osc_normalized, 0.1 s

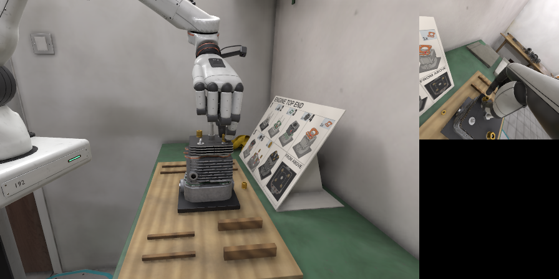R 626 122 1009, 0 0 -100, 43 -91 0, 10, tips 22 44 177, 22 89 178, 8 62 105, -14 57 94, -31 55 85. Base. Camera 686 -410 1144, -18 94 -28, 98 18 -1

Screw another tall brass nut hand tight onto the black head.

[0.000, 0.000, 0.000, 0.000, 0.000, 0.000, 0.89, 0.001, 0.018, 0.000, 0.001, -0.017, 0.000, 0.000, 0.000, 0.000, 0.000, 0.000, 0.000, 0.000, 0.000, 0.000, 0.000, 0.000, 0.000]
